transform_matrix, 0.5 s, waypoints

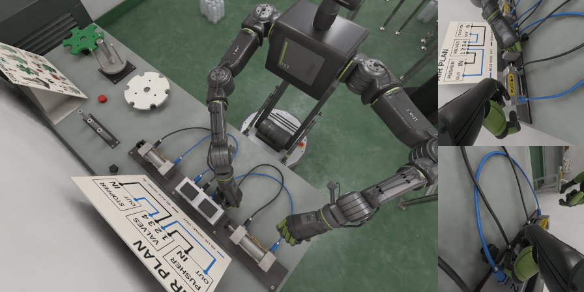R 659 106 36, 58 -9 -81, -16 96 -22, 6, tips 23 33 105, 18 62 108, 6 45 62, -10 44 56, -22 42 51. L 606 352 118, 46 29 -84, -53 85 0, 14, tips 17 -26 106, 17 -68 108, 7 -43 74, -10 -40 66, -22 -39 59. Base. Camera 748 200 885, -28 -28 -92, -66 75 -3
right matrix: -0.796 -0.159 0.584 0.659 -0.257 0.962 -0.089 0.106 -0.548 -0.221 -0.807 0.036; gripper: 0.006; thumb: 0.023 0.033 0.105; index: 0.018 0.062 0.108; middle: 0.006 0.045 0.062; ring: -0.010 0.044 0.056; little: -0.022 0.042 0.051
left matrix: -0.714 -0.526 0.463 0.606 -0.441 0.851 0.286 0.352 -0.544 0.000 -0.839 0.118; gripper: 0.014; thumb: 0.017 -0.026 0.106; index: 0.017 -0.068 0.108; middle: 0.007 -0.043 0.074; ring: -0.010 -0.040 0.066; little: -0.022 -0.039 0.059
base: 0.000 0.000 0.000

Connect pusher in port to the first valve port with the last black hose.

right matrix: -0.818 -0.107 0.565 0.651 -0.211 0.970 -0.121 0.105 -0.535 -0.218 -0.816 0.034; gripper: 0.018; thumb: 0.015 0.022 0.107; index: 0.017 0.066 0.108; middle: 0.007 0.044 0.073; ring: -0.010 0.041 0.062; little: -0.022 0.040 0.058
left matrix: -0.714 -0.526 0.462 0.606 -0.441 0.851 0.286 0.352 -0.544 0.000 -0.839 0.118; gripper: 0.015; middle: 0.007 -0.044 0.073; ring: -0.010 -0.040 0.065; little: -0.021 -0.039 0.059
